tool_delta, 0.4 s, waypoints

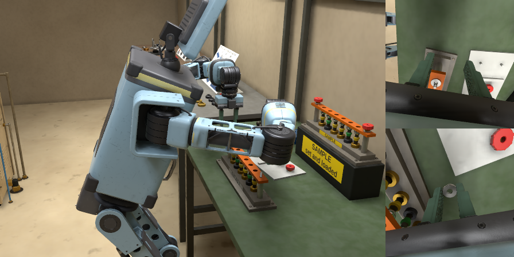R 300 644 1349, 1 100 1, 97 -1 22, 23. L 151 574 1574, 0 100 0, 97 0 23, 50. Base. Camera 731, 0 36 93, 100 0 0

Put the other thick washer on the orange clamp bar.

R381423423501500500477 L500500500
